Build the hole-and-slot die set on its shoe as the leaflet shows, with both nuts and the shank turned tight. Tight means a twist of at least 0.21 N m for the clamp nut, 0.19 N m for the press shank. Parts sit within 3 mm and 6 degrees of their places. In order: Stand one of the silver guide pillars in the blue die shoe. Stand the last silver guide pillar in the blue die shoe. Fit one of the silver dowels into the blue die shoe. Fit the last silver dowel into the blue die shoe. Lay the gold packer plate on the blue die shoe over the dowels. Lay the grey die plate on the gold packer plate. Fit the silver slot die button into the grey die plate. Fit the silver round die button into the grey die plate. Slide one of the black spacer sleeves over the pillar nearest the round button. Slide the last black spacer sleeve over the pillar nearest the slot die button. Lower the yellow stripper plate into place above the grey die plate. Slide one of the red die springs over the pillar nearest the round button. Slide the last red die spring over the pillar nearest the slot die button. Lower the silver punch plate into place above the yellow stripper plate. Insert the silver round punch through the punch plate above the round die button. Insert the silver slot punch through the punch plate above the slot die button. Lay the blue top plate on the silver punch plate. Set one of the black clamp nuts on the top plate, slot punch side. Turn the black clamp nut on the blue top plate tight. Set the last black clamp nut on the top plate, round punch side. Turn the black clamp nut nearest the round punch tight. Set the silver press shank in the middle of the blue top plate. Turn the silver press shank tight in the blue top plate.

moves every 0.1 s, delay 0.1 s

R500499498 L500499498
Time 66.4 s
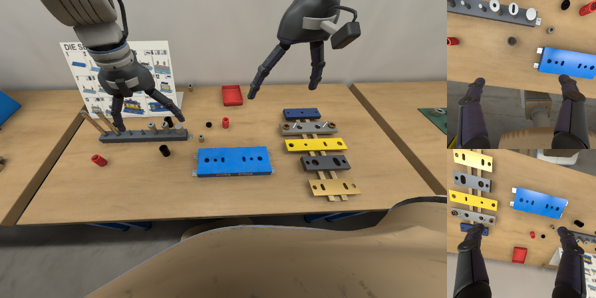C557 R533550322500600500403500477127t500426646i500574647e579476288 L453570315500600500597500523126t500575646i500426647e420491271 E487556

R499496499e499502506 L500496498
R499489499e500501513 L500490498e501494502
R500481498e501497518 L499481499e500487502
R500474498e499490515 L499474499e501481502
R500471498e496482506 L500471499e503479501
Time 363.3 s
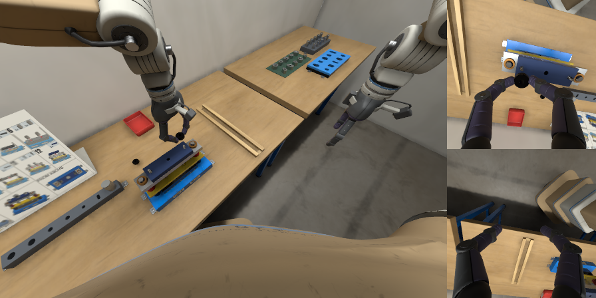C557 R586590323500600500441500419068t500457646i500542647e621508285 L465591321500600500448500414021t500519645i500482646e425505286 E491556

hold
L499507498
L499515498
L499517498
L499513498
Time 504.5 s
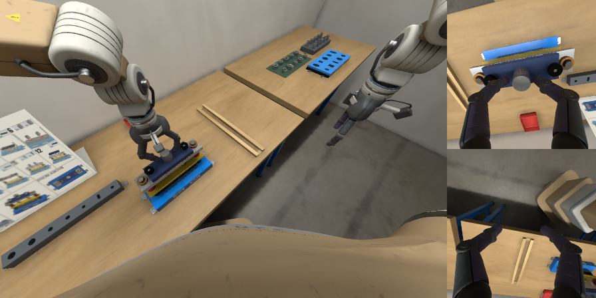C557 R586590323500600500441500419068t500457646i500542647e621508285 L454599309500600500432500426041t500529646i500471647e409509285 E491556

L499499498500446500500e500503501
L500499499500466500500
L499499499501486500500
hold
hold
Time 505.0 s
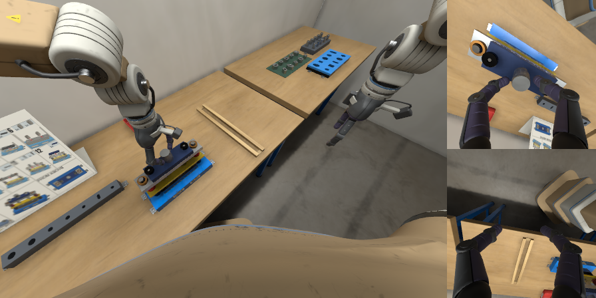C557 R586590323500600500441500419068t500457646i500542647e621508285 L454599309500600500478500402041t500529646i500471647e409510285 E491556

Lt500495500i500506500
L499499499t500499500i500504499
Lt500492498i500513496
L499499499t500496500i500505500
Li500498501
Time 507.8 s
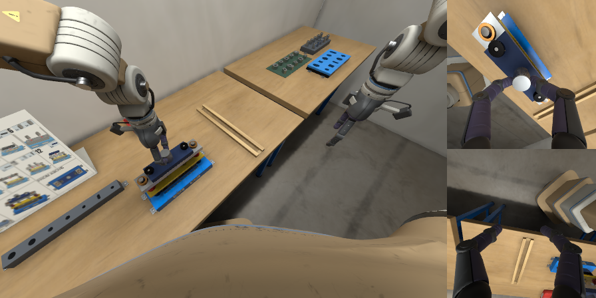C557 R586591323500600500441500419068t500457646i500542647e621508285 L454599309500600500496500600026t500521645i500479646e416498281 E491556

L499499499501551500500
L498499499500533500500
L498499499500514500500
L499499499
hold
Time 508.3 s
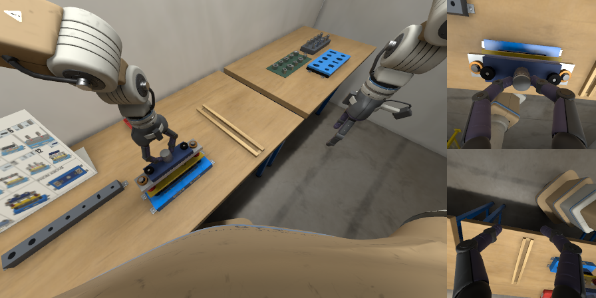C557 R586590323500600500441500419068t500457646i500542647e621508285 L454599309500600500561501579026t500522645i500479645e417497281 E491556

L499499499500502500500t500478491i500532485
L499499499500516500500t500471486i500542476e498504502
L499499499500530500500t500470485i500543475
L499499499501524500500i500543474
hold
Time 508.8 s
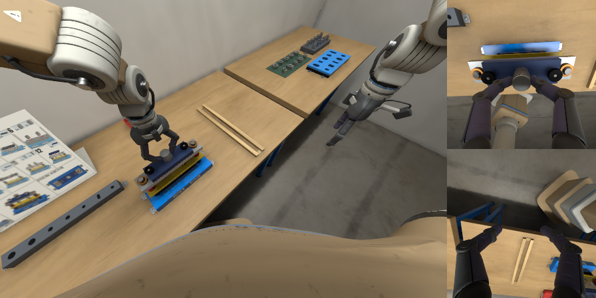C557 R586590323500600500441500419068t500457646i500542647e621508285 L454599309500600499576500565025t500521645i500480645e416497281 E491556

L499498498500502500500
hold
L499499499
hold
L499498499500502500500
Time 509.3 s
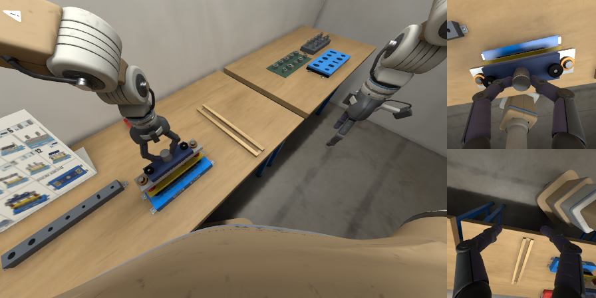C557 R586590323500600500441500419068t500457646i500542647e621508285 L454599309500600500582500558025t500521645i500480645e417497281 E491556

L499499499500509500500
L499499499500515500500
L499498498500513500500
hold
hold
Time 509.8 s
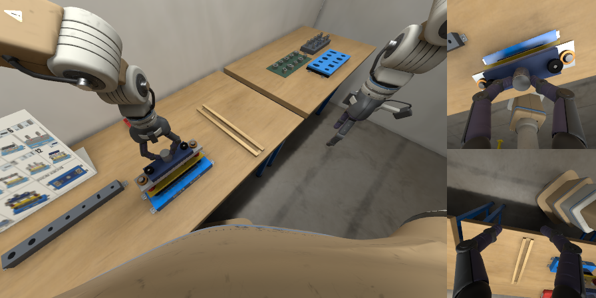C557 R586590323500600500441500419068t500457646i500542647e621508285 L454599309500600500589501545025t500521645i500480645e417496281 E491556

Lt500477490i500534483
Lt500492497i500513496
Lt500501500i500499500
L499499499t500503500i500497500
L499499499t500504500i500495500
Lt500507500i500493500
hold
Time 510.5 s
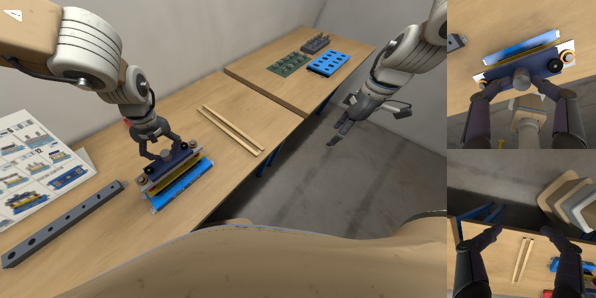C557 R586590323500600500441500419068t500457646i500542647e621508285 L454599309500600499589501545034t500526645i500475646e417496281 E491556

Lt500503501i500496501
hold
hold
L499491499
L498483498
L495472497501497500500
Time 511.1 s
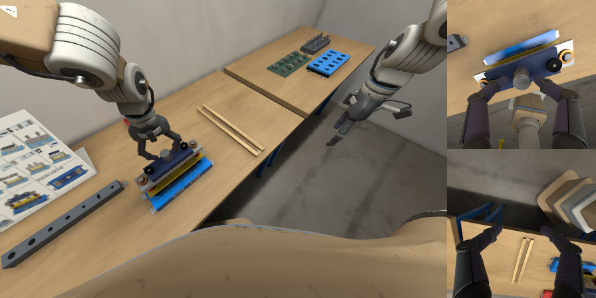C557 R586590323500600500441500419068t500457646i500542647e621508285 L454597309500600500590501545044t500530646i500470647e417496280 E491556

L488469495500494500500
L472477492500486500500
L457490487500478499500
L449498485500473500500e454508485
L447500485499472500500e451516485
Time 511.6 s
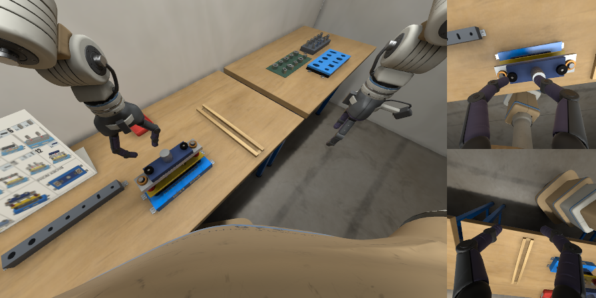C556 R586590323500600500441500419068t500457646i500542647e621508285 L440587306500600501576499565043t500530646i500470647e406490272 E491556

L448501485499472500500e454518483
L449501485499472501500
L448501484500472501500
L447501484500472501500
L447501484500472501500
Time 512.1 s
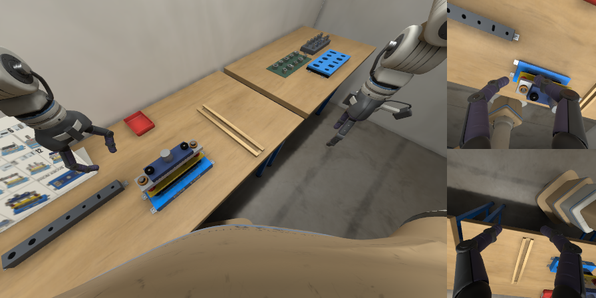C556 R586591323500600500441500419068t500457646i500542647e622509285 L414588298501600500536499593043t500530646i500470647e383497260 E491556

L448501485499472501500
L453501487499475501500
L461501489500479501500e486508480
L474501492500486501500
L486502495500492501500
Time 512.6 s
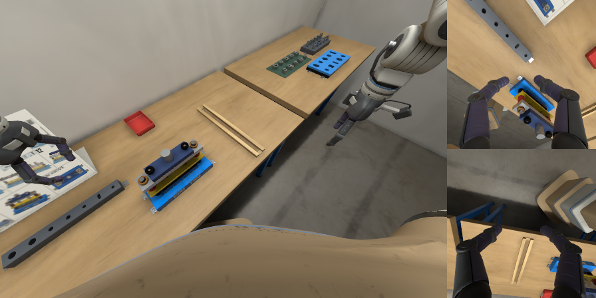C556 R586590323500600500441500419068t500457646i500542647e622509285 L391590292501600500493500600043t500530646i500470647e370504246 E491556

L495501498
hold
hold
hold
hold
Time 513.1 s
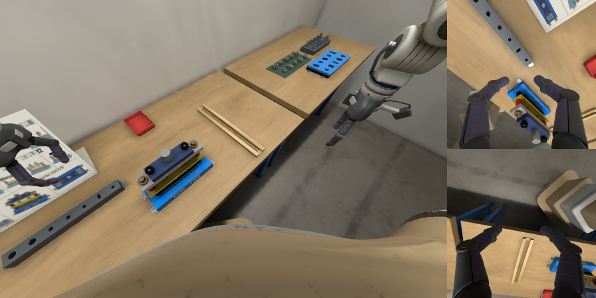C556 R586591323500600500441500419068t500457646i500542647e622509285 L389590291500600500489500599043t500530646i500470647e368505244 E491556

hold
L501499499
hold
hold
hold
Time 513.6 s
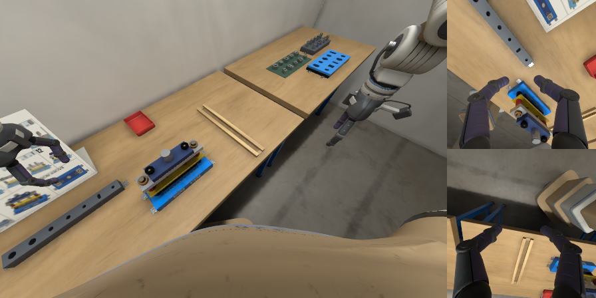C556 R586590323500600500441500419068t500457646i500542647e622509285 L389590291500600500489500599043t500530646i500470647e369505244 E491556

hold
